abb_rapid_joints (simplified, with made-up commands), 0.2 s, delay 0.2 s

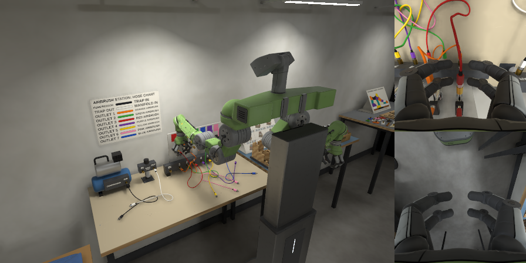R joints 102 -41 87 73 105 165 7, 16 -511 195, 0 0 -100, 100 -8 0, 25, tips 18 -21 131, 18 21 130, -18 21 131, -18 -21 131. L joints 2 31 49 21 45 -127 -47, 646 220 190, 0 0 -100, -1 100 0, 26, tips 18 21 131, 18 -21 130, -18 -20 131, -18 21 131. Torso joints 827. Base. Camera -710 814 982, 81 -43 -39, -48 -88 -3
T_ROB_R: MoveAbsJ [101.9,-41.2,86.6,72.8,104.9,165.0,7.4], v10, fine, tool0;
T_ROB_R: g_MoveTo 25.3;
T_ROB_R: Set_thumb [18.3,-20.6,130.7];
T_ROB_R: Set_index [18.4,20.7,130.4];
T_ROB_R: Set_middle [-18.4,20.9,130.8];
T_ROB_R: Set_ring [-18.4,-20.7,130.7];
T_ROB_L: MoveAbsJ [2.5,31.4,48.7,21.4,45.3,-127.0,-47.0], v10, fine, tool0;
T_ROB_L: g_MoveTo 25.5;
T_ROB_L: Set_thumb [18.2,20.9,130.8];
T_ROB_L: Set_index [18.4,-20.6,130.4];
T_ROB_L: Set_middle [-18.4,-20.5,130.8];
T_ROB_L: Set_ring [-18.4,21.0,130.7];
Set_torso [827.1];
Set_base [0.0,0.0,0.0];

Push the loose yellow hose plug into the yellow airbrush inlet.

T_ROB_R: MoveAbsJ [101.9,-41.2,86.6,72.8,104.9,164.9,7.3], v10, fine, tool0;
T_ROB_R: g_MoveTo 25.1;
T_ROB_R: Set_thumb [18.4,-20.9,130.5];
T_ROB_R: Set_index [18.4,21.4,130.3];
T_ROB_R: Set_middle [-18.4,20.9,130.9];
T_ROB_R: Set_ring [-18.4,-21.3,130.3];
T_ROB_L: MoveAbsJ [2.4,18.8,67.4,20.4,51.0,-135.6,-34.1], v400, fine, tool0;
T_ROB_L: g_MoveTo 25.9;
T_ROB_L: Set_thumb [18.2,21.7,130.8];
T_ROB_L: Set_index [18.4,-20.7,131.2];
T_ROB_L: Set_middle [-18.4,-20.2,130.7];
T_ROB_L: Set_ring [-18.4,21.0,130.4];
Set_base [0.1,0.0,0.0];
